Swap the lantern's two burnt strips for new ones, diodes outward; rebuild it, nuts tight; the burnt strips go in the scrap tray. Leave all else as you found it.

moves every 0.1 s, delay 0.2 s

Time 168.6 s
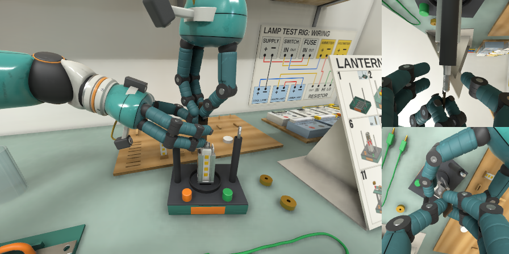C524 R500517310494599511433488573000t500494645i512505646m488507646e575437297 L499527311594534501499500600038t500528645i512473646m488473646e399499252 E484524

Lt500495500i500504500m500505500
Li500505500
Lt500496500i500504500m500504500
Lt500496500i500504500m500505500
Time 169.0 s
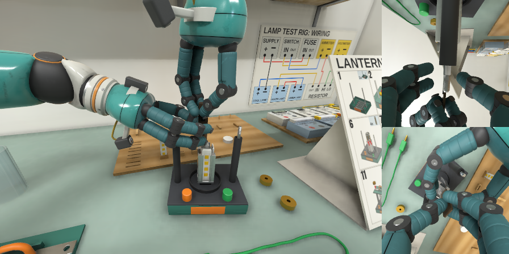C524 R500517310494599511433488573000t500494645i512505646m488507646e575437297 L500527311594534501499500600028t500523645i512477646m488478646e399499252 E484524

Lt500496500i500504500
Lt500496500i500504500m500505500
Lt500496500i500504500m500505500
Lt500496500i500504500m500505500
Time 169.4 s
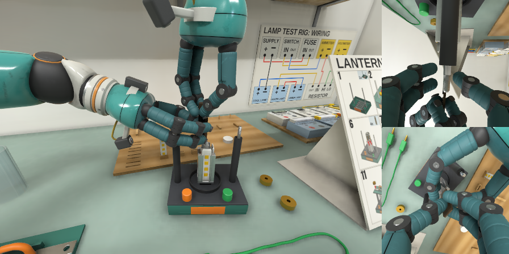C524 R500517310494599511433488573000t500494645i512505646m488507646e575437297 L500527311594534501499500600018t500518645i512482646m488483646e399499252 E484524

Lt500496500i500504500m500505500
Lt500496500i500504500m500505500
Lt500496500i500505500m500505500
Lt500496500m500505500
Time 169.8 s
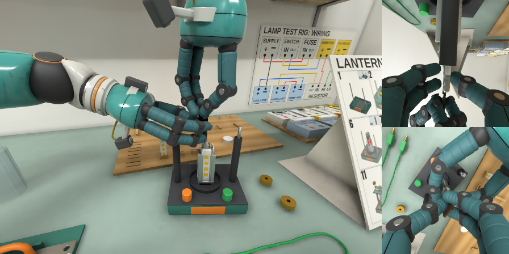C524 R500517310494599511433488573000t500494645i512505646m488507646e575437297 L500527311594534501499500600009t500513645i512487646m488488647e399499252 E484524

Lt500496500i500505500m500505500
Lt500501500i500505500m500500499
Lt500501500i500505500m500500499
Lt500496498i500501499m500504498
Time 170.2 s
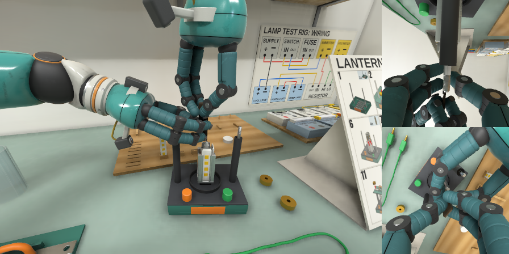C524 R500517310494599511433488573000t500494645i512505646m488507646e575437297 L500527311594534501499500600001t500510646i512491647m488492647e399499252 E484524

Lt500490496i500503498m500508498
Rt500504498m500496498 Lt500487495i500505497m500509497
Lt500491497i500505498m500507498
Lm500507497
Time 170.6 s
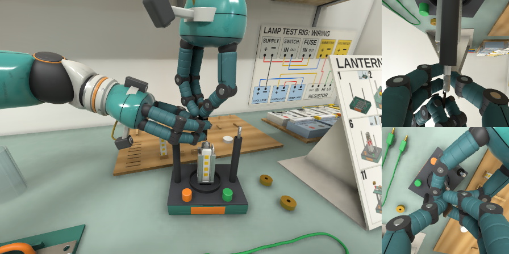C524 R500517310494599511433488573000t500494645i512505646m488507646e575437297 L500527311594534501499500600000t500509645i512492646m488493647e399499252 E484524

Li500506497m500508497
Lt500492496
Rt500502499m500497499 Lt500491496
Rt500501500m500499500
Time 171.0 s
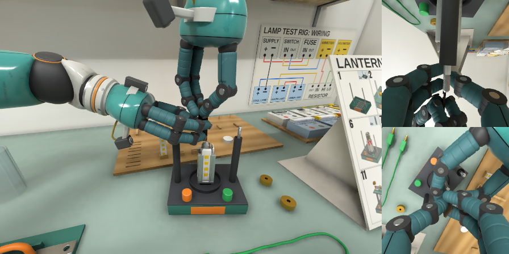C524 R500517310494599511433488573000t500494644i512505646m488508646e575437297 L500527311594534501499500600000t500509646i512492646m488493647e399499252 E484524

Rt500499500i500501500m500501500
Rt500497500i500503500m500503500 Lm500509496
Rt500496500i500505500m500504500 Li500507497
Rt500492500i500507500m500507500 Lt500490495
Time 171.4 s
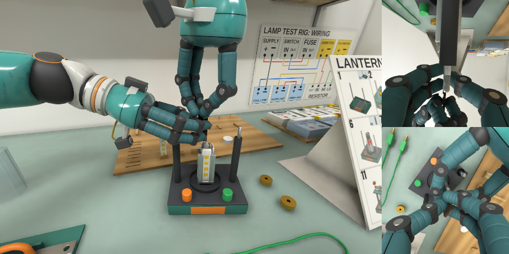C524 R500517310494599511433488573000t500494645i512505646m488509647e575437297 L500527311594534501499500600000t500509645i512492646m488493647e399499252 E484524

Rt500490501i500510501m500508500
Rm500506500
Rt500495500i500506501
Lm500510496
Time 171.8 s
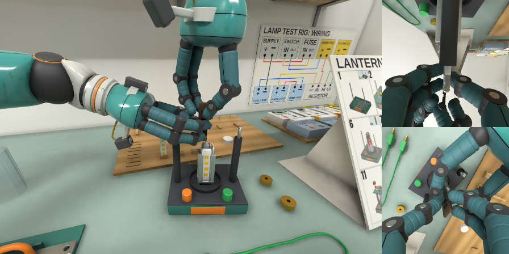C524 R500517310494599511433488573013t500485645i512514646m488516647e575437297 L500527311594534501499500600000t500509645i512492646m488493647e399499252 E484524

Lt500489495i500508497
Rt500499500
R501495500 Lm500510495
R501484500
R503475502 L499496500
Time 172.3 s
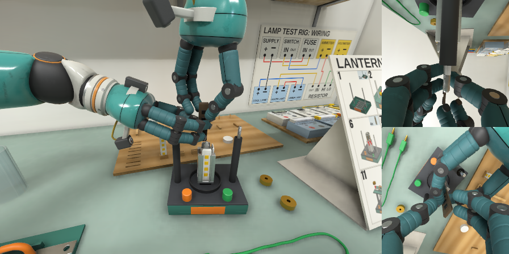C524 R500517310494599511433488573019t500481645i512517647m488518647e575437297 L500527311594534501499500600000t500509645i512492646m488493647e399499252 E484524

R507473506 L496485499
R512477510 L492477500
R515483515500499499500 L488474500501500501500
R514490520500499498500 L481476500502501503500
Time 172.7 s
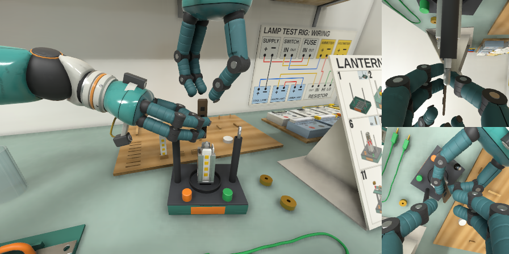C524 R502508311494599511433488573019t500481645i512517647m488518647e578434295 L499524311594534501499500600000t500509645i512492646m488493646e398498252 E484524

R508495524500497497500 L468482500505501507500
R503499527499496496500e491502504 L457488499508502510500
R497501528499495496500e484503506 L452492495509503511500
R493503527499494495500e479505508 L450496492510503513500
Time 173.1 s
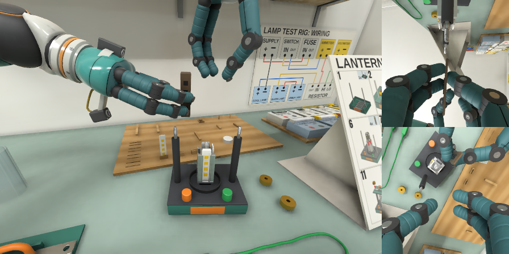C524 R507503319496599510431490571019t500481645i512518647m488518647e581434294 L490515311592539502499496600000t500509645i512492646m488493646e392489250 E484524

R491506526499494495500 L446502487512504515500
R487511523499494495500 L444508482512506516500
R481514519499493495500 L442510479512506518500
R476518513499493495500 L441512477512507519500
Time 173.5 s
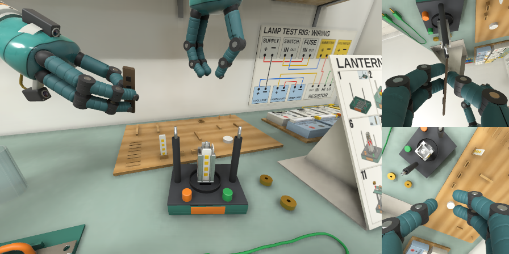C524 R505505331502600508425497566019t500481645i512518647m488518647e572436297 L468513308583556506506481598000t500509645i512492646m488493646e381480240 E484524

R474521507500495496500 L441513476512508519500
R473523502500495496500 L442513477511508519500
R472523499499495496500 L442513477511508519500
R472524499499496496500e463515500 L442513476510509519500
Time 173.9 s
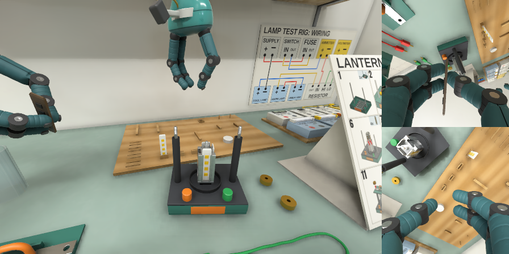C524 R494513337509599507418504558019t500481645i512518647m488518647e554444302 L439519297563577511525466591000t500509645i512492646m488493646e370470221 E484524

R472523499499496497500e464515498 L443513476509509520500
R474524498499496497500 L444514476508509520500
R478527498499496498500 L443515477508510520500
R484527499500497499500 L443515477507510520500
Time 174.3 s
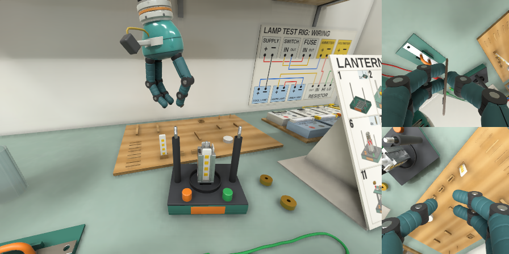C524 R484522336514599505415509552019t500481645i512518647m488518647e542449301 L417525288544588516544463582000t500509645i512492646m488493646e366466208 E484524

R491525500500499499500 L443515476506510521500
R497519500 L444515476505510521500
R500510500 L443515476505510520500
L444515476504510520500
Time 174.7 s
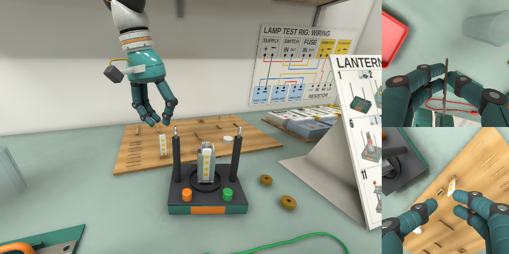C524 R477533336517598505414512549019t500481645i512518647m488518647e532458300 L391531278518596522566472570000t500509645i512492646m488493646e365460193 E484524

R500500500 L447517477503510520500
L457520482502509518500
L475523490501506513500
L490521496501503508500
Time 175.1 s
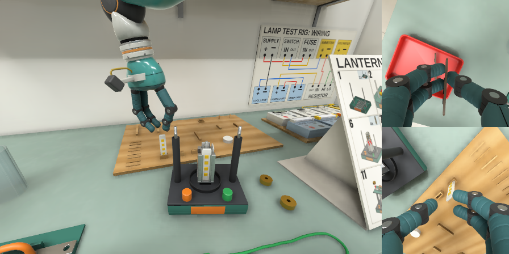C524 R477536336517598505414512549019t500481645i512518647m488518647e531460300 L366538267493596527581490557000t500509645i512492646m488493646e366455182 E484524

L498512499501501504500
hold
hold
hold
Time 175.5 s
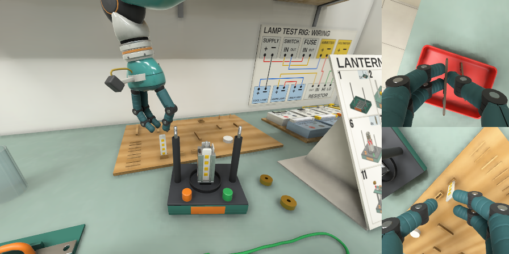C524 R477536336517598505414512549019t500481645i512518647m488518647e531460300 L359546265482594529585500552000t500509645i512492646m488493646e366456181 E484524

R500507502i500499500m500499500 L500511501
R500514503500501500500t500503499i500497499m500497499 L500520501t500491496i500507497m500510496
R500515503t500502500i500498500m500498500 L500522500e498509508
R500511502e497504499 L500518500m500509496e498506508
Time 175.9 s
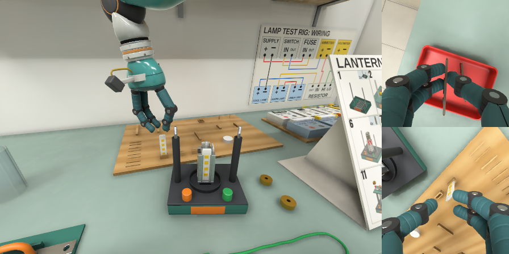C524 R477537336517598505414512549019t500481645i512517647m488518647e531460300 L359548265482594529585501552000t500509645i512492646m488493646e366457182 E484524

R500510500 L501516501t500492496
R499507500t500502500i500498500m500498500 L500512501t500494497i500505498m500507497
R500509499t500499500i500500501m500499500 L501511498t500498499i500502499m500502499
Rt500500501i500501500 L500503500t500501500i500499500m500499500
